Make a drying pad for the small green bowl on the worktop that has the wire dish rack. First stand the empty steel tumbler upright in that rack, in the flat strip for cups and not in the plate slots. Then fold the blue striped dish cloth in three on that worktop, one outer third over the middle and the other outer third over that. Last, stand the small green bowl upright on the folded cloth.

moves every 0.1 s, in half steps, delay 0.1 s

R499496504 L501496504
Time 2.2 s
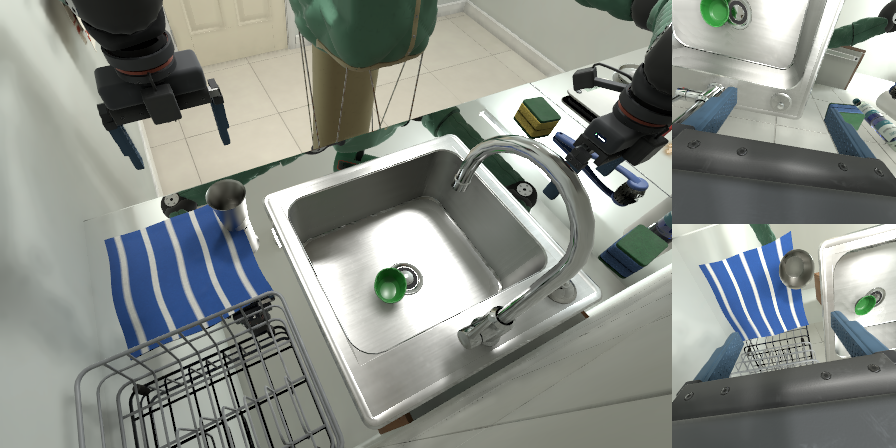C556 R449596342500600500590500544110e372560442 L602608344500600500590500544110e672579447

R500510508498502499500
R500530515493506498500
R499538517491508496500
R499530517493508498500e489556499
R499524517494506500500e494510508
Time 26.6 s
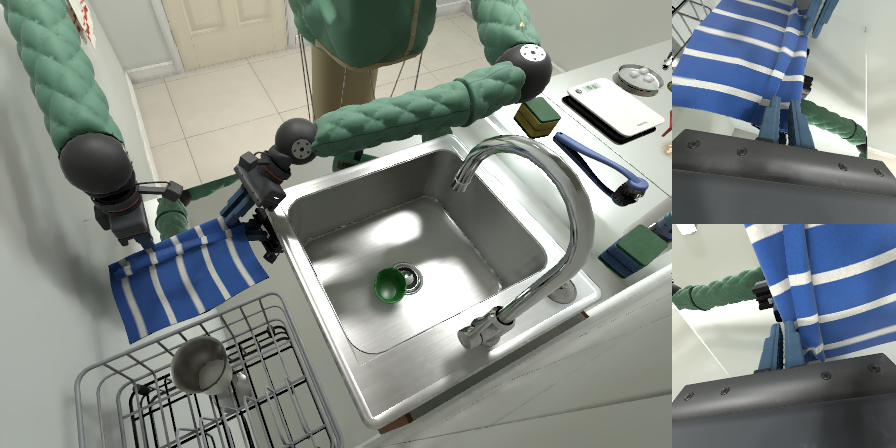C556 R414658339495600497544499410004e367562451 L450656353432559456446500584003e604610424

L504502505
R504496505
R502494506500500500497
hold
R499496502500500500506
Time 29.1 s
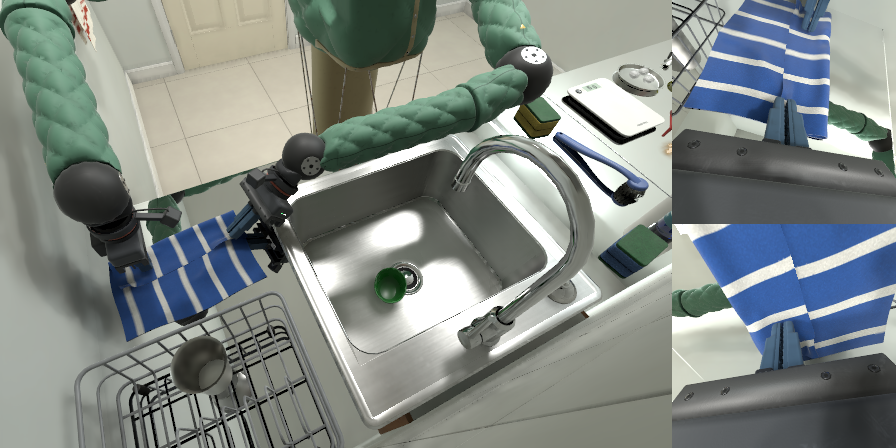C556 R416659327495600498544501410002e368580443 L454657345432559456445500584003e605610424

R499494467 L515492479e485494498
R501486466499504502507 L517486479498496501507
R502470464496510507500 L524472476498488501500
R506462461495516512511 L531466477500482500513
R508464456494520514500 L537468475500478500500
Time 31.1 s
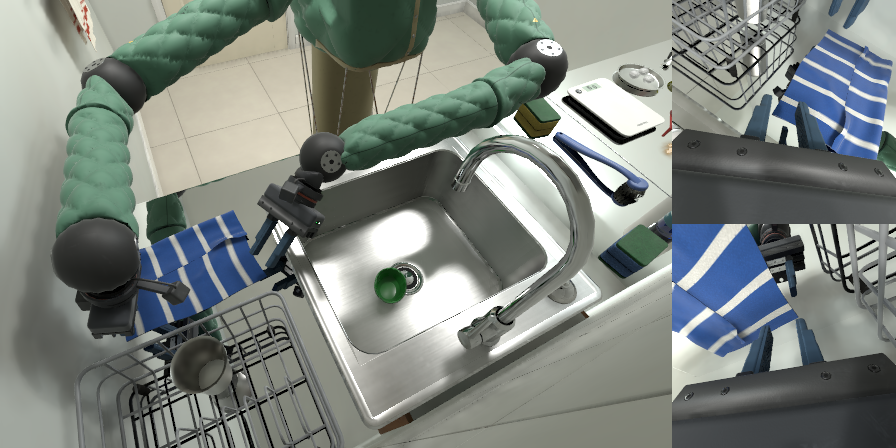C556 R421651298476597496518500402030e389621417 L472649327449559437422500563031e610606424

hold
R495514504500502500500 L487514498
R487532506 L476532494500502500500
R487536504500502500500 L472538496
R491528505498502501500 L482532495500502500500
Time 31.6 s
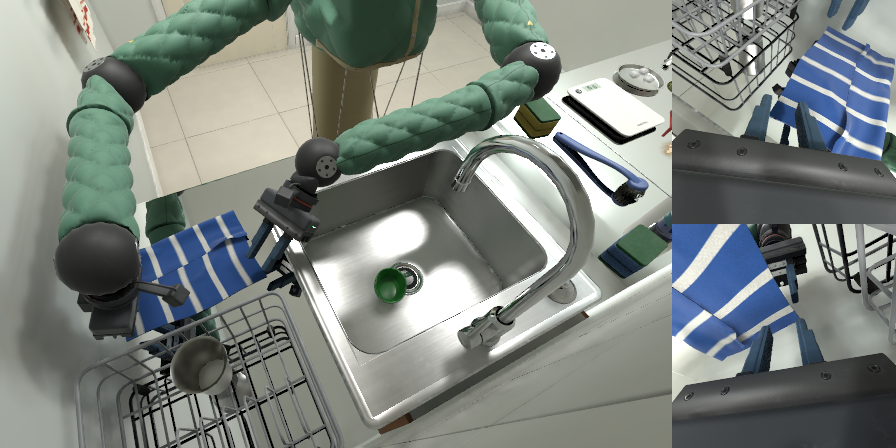C556 R419654299476597496517500402030e388622418 L469652326449559437423500563031e607609424

R497520505 L490524501
R499514504 L501516504
R501506504 L504508505
hold
hold
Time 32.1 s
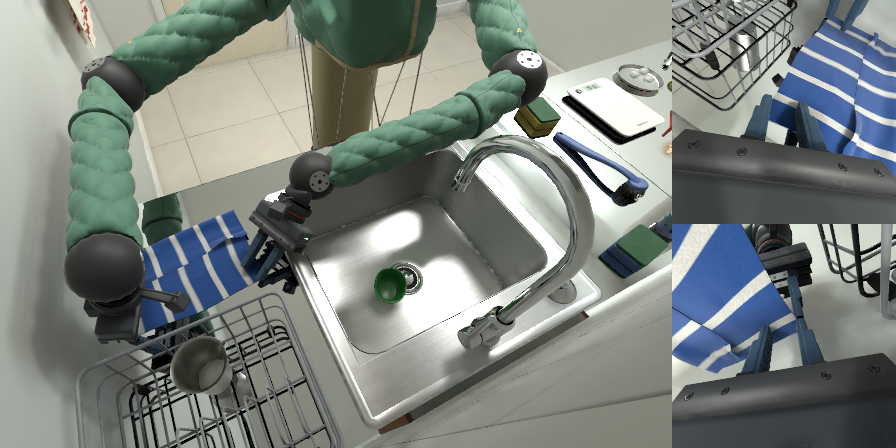C556 R418660299475597495516500401030e387623420 L466659325448558437423500564030e603613425

hold
L501502502
R501502502502500499490 L501502502502500499490
R501502502500500500490 L498502501502500499490
R503502503500500500490 L498502501502500499490
R504502505500500500490 L498502501502498499490
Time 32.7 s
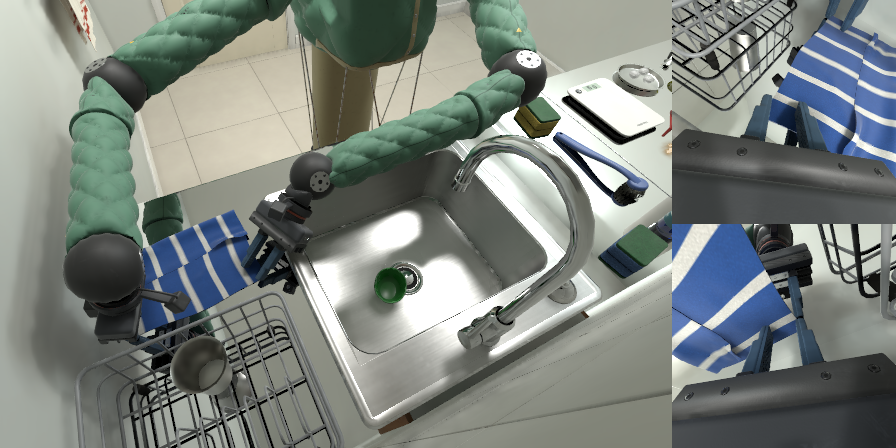C556 R418660299476597496516500401024e387623419 L466659325448558438423500564023e603613425

R504502505500500500490 L498502501502498499490
R504502505500500500493 L499502502500500500490
R501502504500500500495 L499502504500500500495
L501502504502500499495
hold
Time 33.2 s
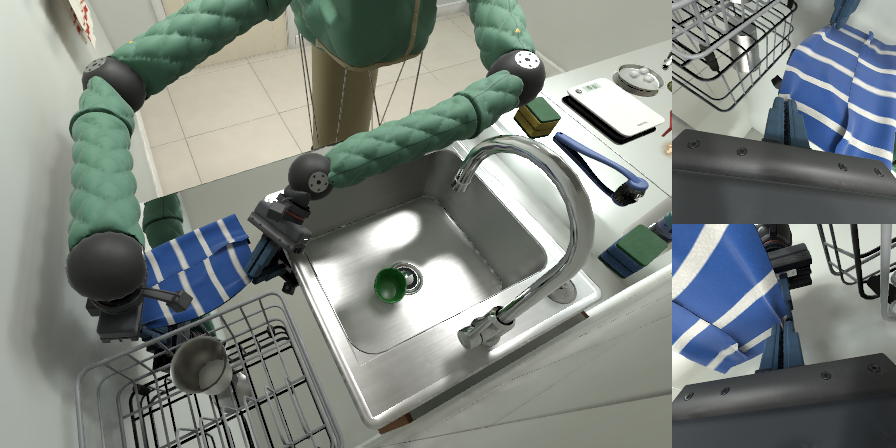C556 R419660299476597495516499401003e387623420 L466659325448558437423500564003e602613425

hold
hold
R497482511495500495500 L494480510495500495500
R493462519487500491500 L488460518487500491500e482474495
R486450531482500488500e455452540 L480450531482500488495
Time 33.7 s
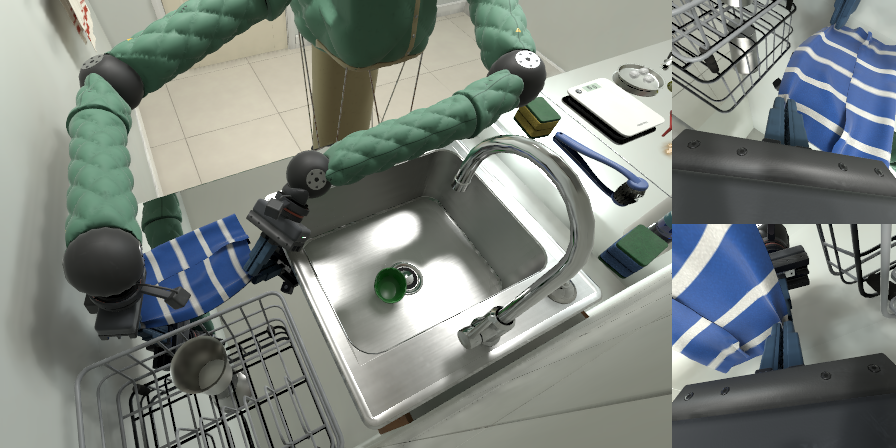C556 R418658300478597493516496401002e386622421 L465657325449557436423504564003e602613425

R485454542480500489500 L480454541480500487500
R483464542480500489500 L479468543480500489500
R484482538482500488500 L482486538483500490500
R483494534485500490500e469378546 L481496535485500490500
R477500538487500491500e481386543 L480504539487500491500
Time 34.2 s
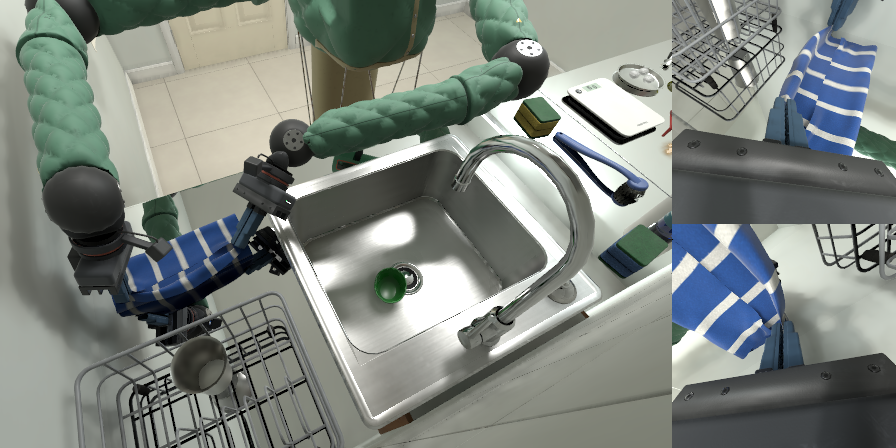C556 R414651310487596476515478404002e370594437 L459649335455550426424522561002e601607424

R471508550490500493500e487400543 L475512551490500494500
R469514552e493426535 L474516555495500497500
R471518546498500499500e498456521 L479520550
R480514531 L488516532
R492506515 L494508514
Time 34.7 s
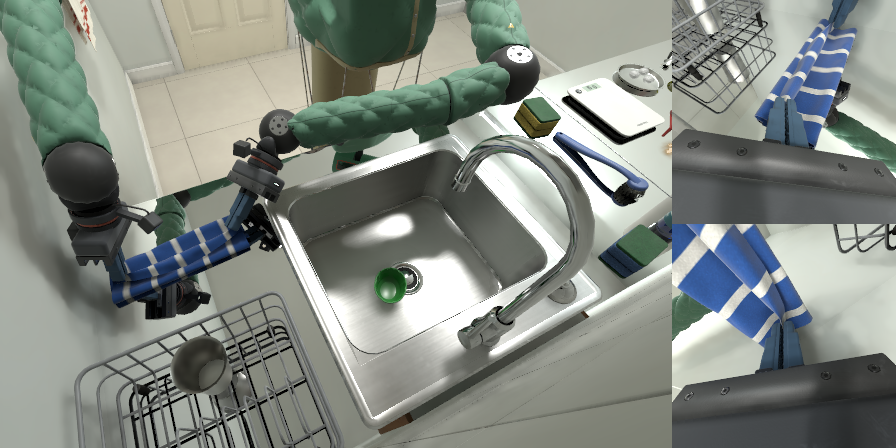C556 R407655321491595470514471405002e367564450 L453653347457548423425529560002e598611424

hold
R501496504
L501496504
hold
hold
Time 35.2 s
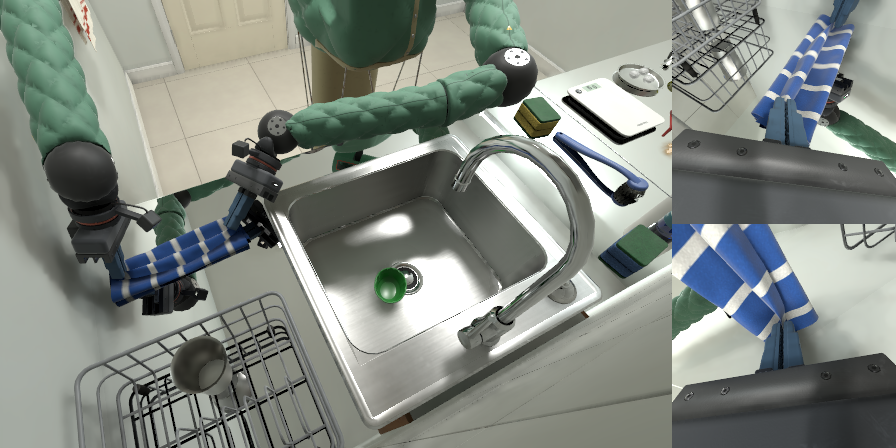C556 R406656322491595470514472405002e367562451 L453654348457548423425529560002e598612424

R502494501 L503496503
R504494501 L504496505
hold
hold
L501496502
R501496504500500500524 L501496502498500501524
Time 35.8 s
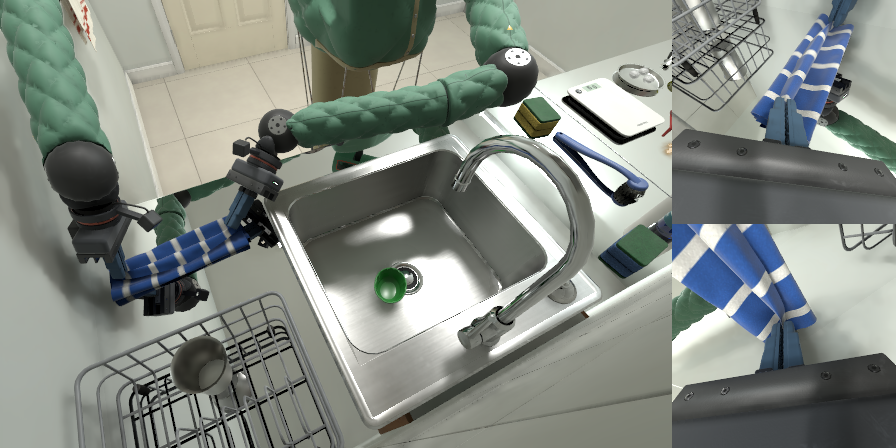C556 R407656322491595470514472405002e367562451 L453654348457548423425529560002e598612424

hold
L501496504500500500500
hold
hold
hold
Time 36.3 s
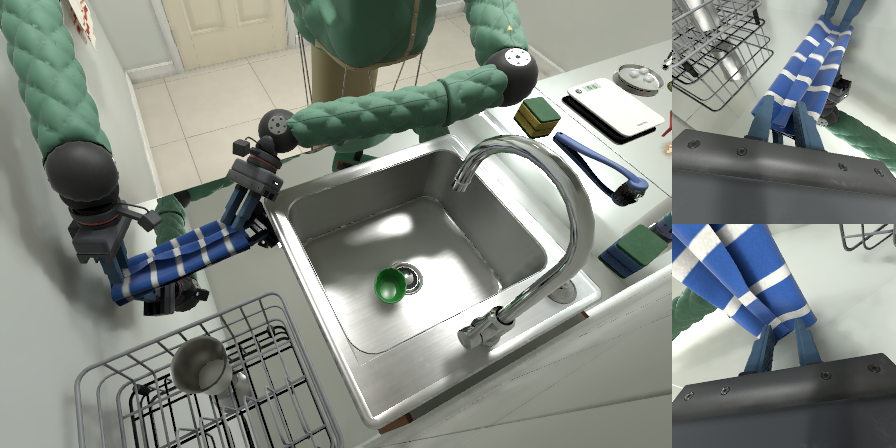C556 R407656322491595470514472405026e367562451 L453654348457547423425529560026e598612424

R499486502502498499500 L501490504502504501500
R497466505508490500500 L501472504509510504500
R505458503515482502500 L504460501516516506500
R523464500521478500500 L509464493519520507500e513458496
R541482497523476500496 L510476485521522509497
